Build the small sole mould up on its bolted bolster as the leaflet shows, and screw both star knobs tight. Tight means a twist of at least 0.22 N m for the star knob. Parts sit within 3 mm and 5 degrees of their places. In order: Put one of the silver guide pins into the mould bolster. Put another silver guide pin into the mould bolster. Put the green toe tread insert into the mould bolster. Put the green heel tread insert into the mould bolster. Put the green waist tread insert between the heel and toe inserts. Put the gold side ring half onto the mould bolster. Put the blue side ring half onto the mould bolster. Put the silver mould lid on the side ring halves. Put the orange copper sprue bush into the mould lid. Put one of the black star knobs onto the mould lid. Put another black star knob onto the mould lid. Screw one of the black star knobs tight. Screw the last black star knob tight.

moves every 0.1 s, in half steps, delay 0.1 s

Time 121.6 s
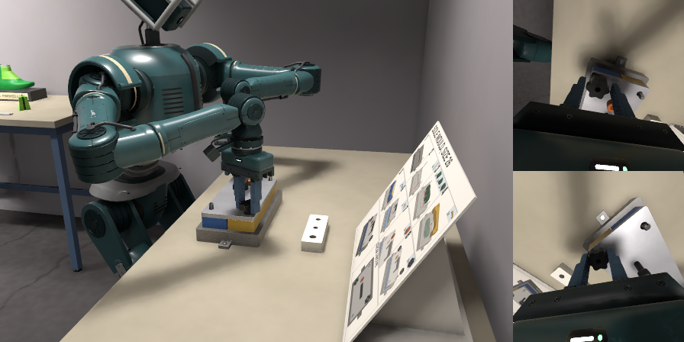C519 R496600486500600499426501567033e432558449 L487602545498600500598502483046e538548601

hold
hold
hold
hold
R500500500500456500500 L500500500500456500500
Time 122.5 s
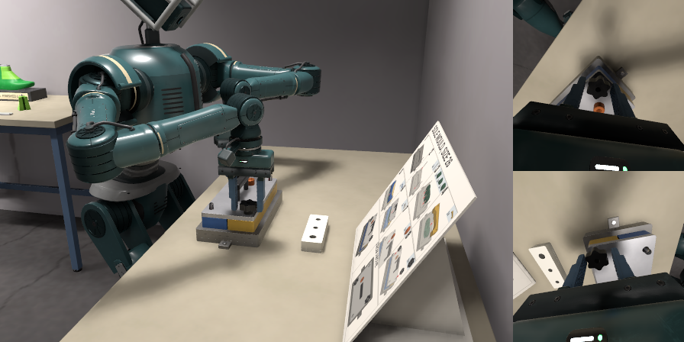C519 R496601486500600500400500501046e431557449 L487601545499600500586501552046e538549601

R501500498498390499500 L500500500500390500500
R501498498500390500500 L500500500500390500500
R500500500500388500500 L500500500500390500500e500498500
R499500502500388500500 L500500500500388500500
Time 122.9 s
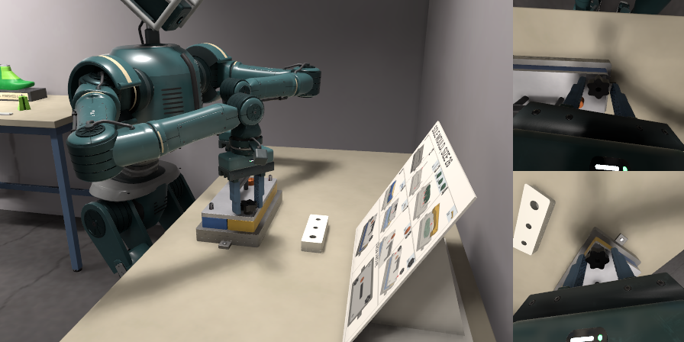C519 R496600486500600500423500437046e431557449 L487601545499600500532501595046e538549601

R500500500500390500500 L500500500500388500500
R500500500500390500500e501488498 L500500500500390500500
R500500500498388499500 L500500500500390500500
R500500500498388499500 L500500500500390500500
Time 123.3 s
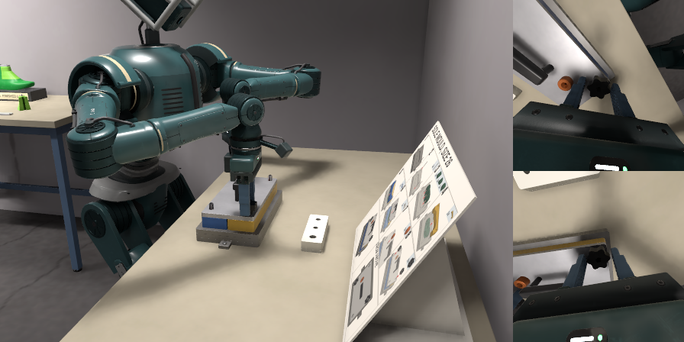C519 R496601486500600499492499400046e431555448 L487602545499600500454500589046e537550601

R500500500500388500500 L500500500500388500500e500500500
R502500501500390500500 L500500500500388500500
R500500500500390500500 L500500500500390500500
R500500500500390500500 L500500500500390500500
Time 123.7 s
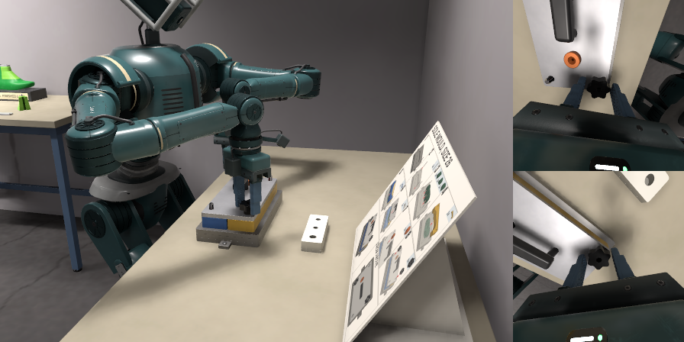C519 R496601486501600499567499426046e431554448 L487601545499600500404499528046e537550601

R500500500500390500500 L500500500500390500500
R500500500500390500500 L500500500500390500500
R500500500500390500500 L500500500500390500500
R500500500500390500500 L500500500500390500500
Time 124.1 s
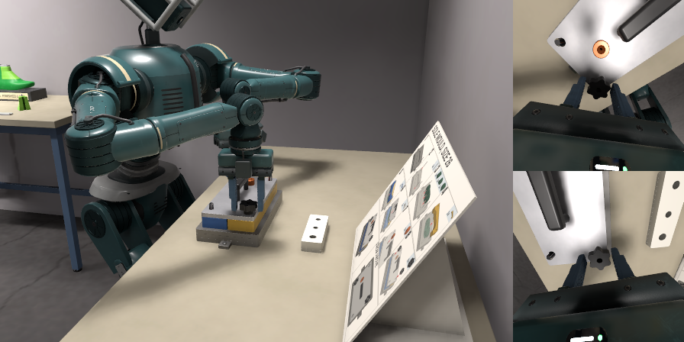C519 R496601486501600499600499497046e431554448 L487601545499600500413499450046e537551601

R500500500500390500500 L500500500500390500500e500498500
R500500500500390500500 L500500500500390500500
R500500500498390499500 L500500500500390500500
R500500500498390499500 L499502502500390500500
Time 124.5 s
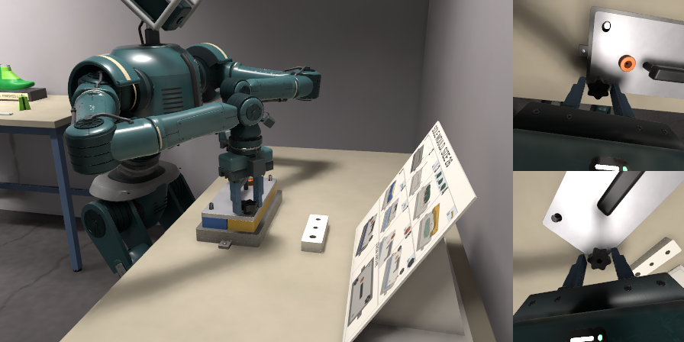C519 R496600486501600500572499570046e431554448 L487601545499600500475500403046e537552601

R500500500500396500500e503488500 L500500500500396500500
R500500500499434502500 L500500500500434500500
R500500500500474500500 L500500500502474501500
hold
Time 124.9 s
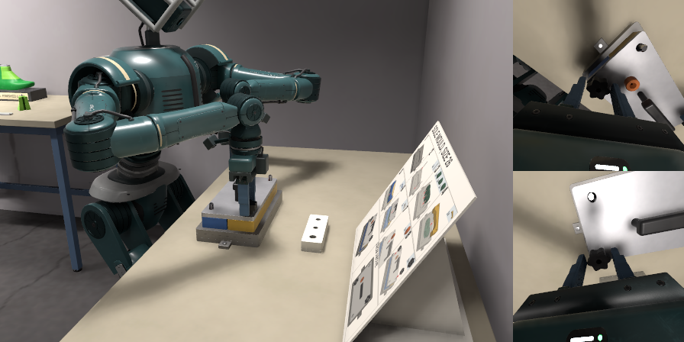C519 R496601486501600500520500598046e431552448 L487602545499600500534500406046e537553601

R500500500500500500476 L500500500500500500476
hold
hold
R500500500
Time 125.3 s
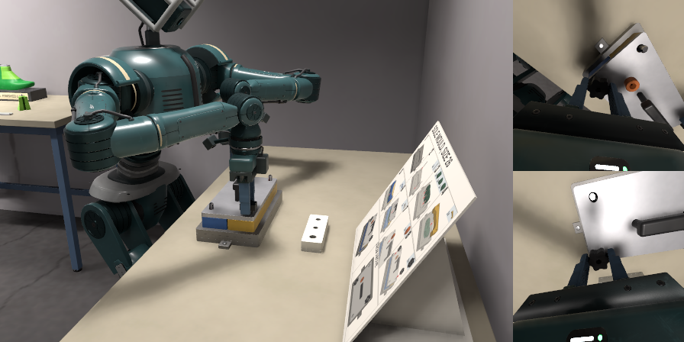C519 R496601486501600500520500598033e431552448 L487602545499600500534500406034e537553601

hold
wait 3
R500500500500546500500 L500500500500546500500
R500500500500590500500 L500500500500590500500
R500500500500610500500 L500500500500610500500
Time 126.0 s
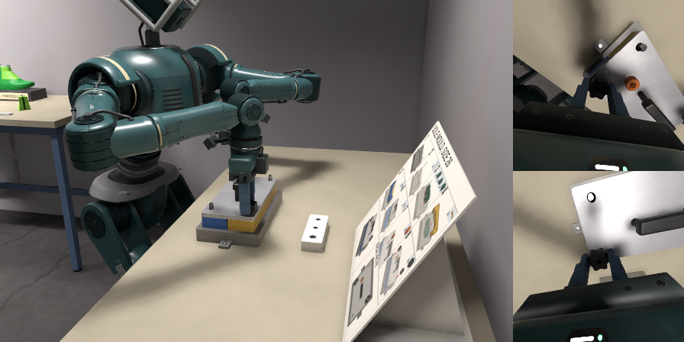C519 R496601486501600499541500591033e431552448 L487602545499600500513500401033e537553601

R500500500500610500500 L500500500500610500500
R498500499500612500500 L500500500500612500500
R498500499500610500500 L500500500500610500500
R498500499500610500500 L500500500500610500500
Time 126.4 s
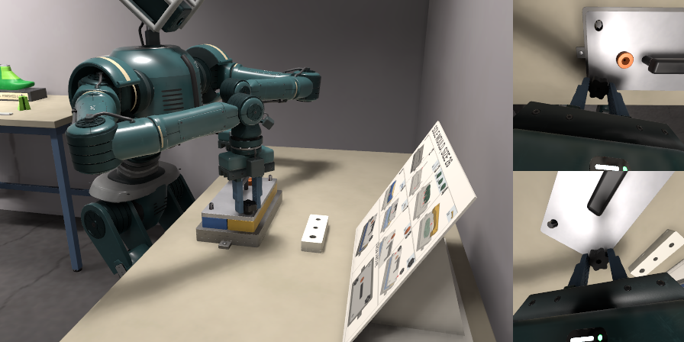C519 R496601486501600499590500544033e431553448 L487602545499600500446499416033e537552601

R497500498501610498500 L502500501500610500500
R497500498501612498500 L502500501500610500500e502488504
R497500498501612498500 L502500501500610500500
R497500498501612498500 L502500501500612500500
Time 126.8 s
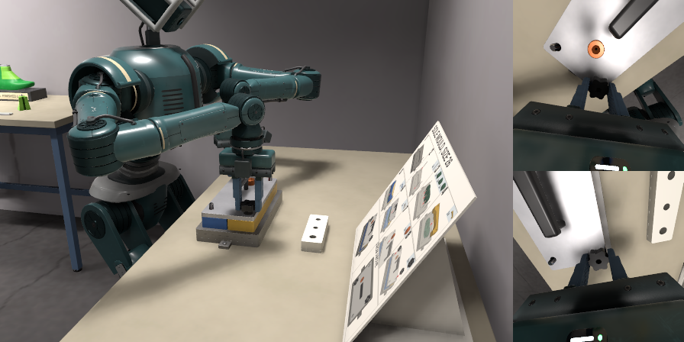C519 R496601486501600499594499466033e432554448 L487602545499600500402499480033e537551600

R495500497501612498500 L502500501500612500500
R494500498501610498500 L502500501500610500500
R494500498501612498500 L502500501500610500500
R494500498500612500500e492500497 L502500501500612500500
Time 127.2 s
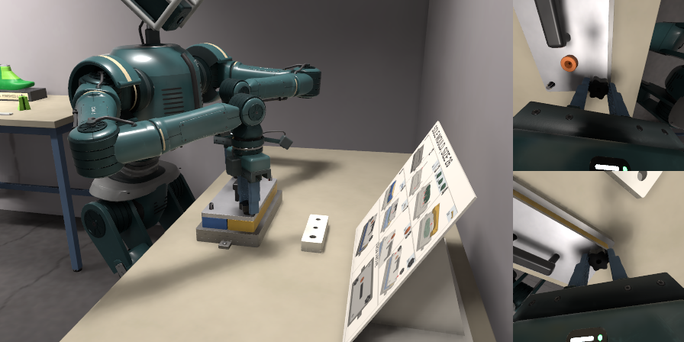C519 R496601486501600499531499405033e432556449 L487602545499600500424499565033e537549600

R493500500500610500500 L502500501500612500500
R493500500500610500500 L502500501500610500500
R494500501500610500500 L502500501500610500500
R493500503500612500500 L502500501500610500500
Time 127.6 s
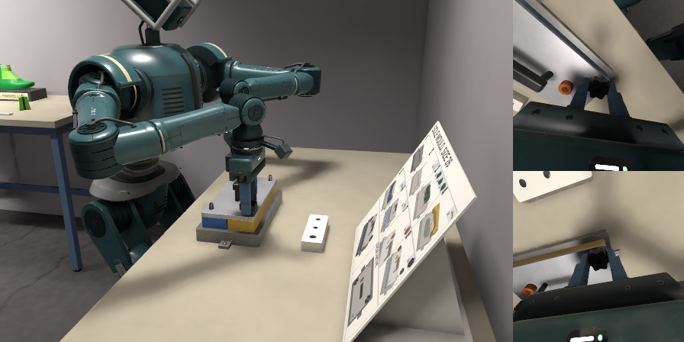C519 R496601486501600499453499412033e432556449 L487602545499600500494500600033e537548601

R493500503501612498500e494502498 L503500500500610500500
R493500503501610498500 L503500500500612500500
R495500504503610500500 L503500500500612500500
R495500504503612500500 L503500500500610500500
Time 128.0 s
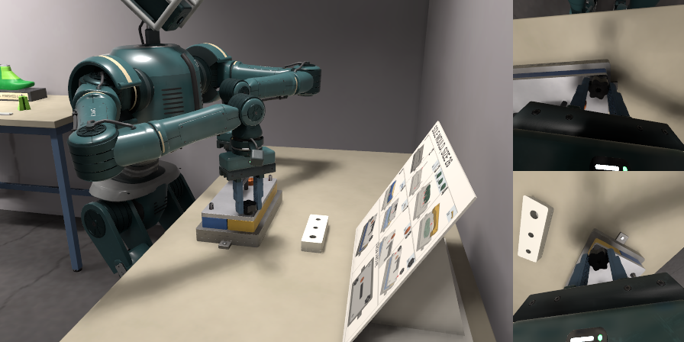C519 R496601486501600499407500463033e432557449 L487602545499600500560501580033e538548601

R495500504503610500500 L503500500500610500500
R497500505503610500500e494502498 L501500498500610500500
R498500503501602498500 L501500498500602500500
R498500503501566498500 L501500498500566500500
